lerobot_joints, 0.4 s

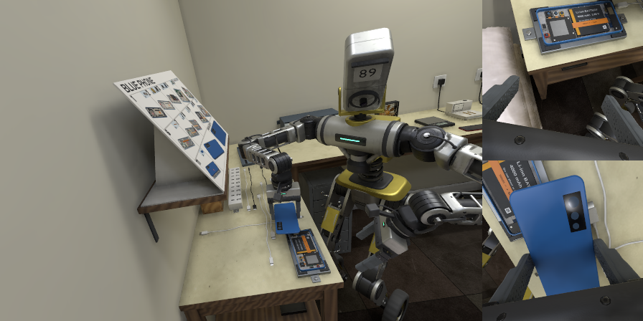R joints 85 26 -81 102 -93 98 29, 419 -68 70, 0 -1 -100, 72 -70 0, 78. L joints 49 73 -50 124 93 -60 -20, 403 194 68, 27 -55 -79, -90 -44 0, 108. Torso joints 328. Base. Camera 903 416 612, -52 -75 -41, -76 62 -17
{"right_j1.pos": 84.9, "right_j2.pos": 26.3, "right_j3.pos": -80.6, "right_j4.pos": 101.6, "right_j5.pos": -93.2, "right_j6.pos": 98.3, "right_j7.pos": 28.9, "right_grip.pos": 71, "left_j1.pos": 49.3, "left_j2.pos": 73.3, "left_j3.pos": -50.5, "left_j4.pos": 124.1, "left_j5.pos": 93.3, "left_j6.pos": -60.0, "left_j7.pos": -20.2, "left_grip.pos": 98, "t1.pos": 327.9, "forward.pos": 0.0, "left.pos": 0.0, "turn_left.pos": 0.0}

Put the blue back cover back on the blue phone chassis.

{"right_j1.pos": 85.1, "right_j2.pos": 12.6, "right_j3.pos": -82.2, "right_j4.pos": 87.2, "right_j5.pos": -95.2, "right_j6.pos": 96.5, "right_j7.pos": 23.2, "right_grip.pos": 66, "left_j1.pos": 49.3, "left_j2.pos": 73.3, "left_j3.pos": -50.5, "left_j4.pos": 124.0, "left_j5.pos": 93.4, "left_j6.pos": -60.0, "left_j7.pos": -20.3, "left_grip.pos": 98, "t1.pos": 327.9, "forward.pos": 0.0, "left.pos": 0.0, "turn_left.pos": 0.0}
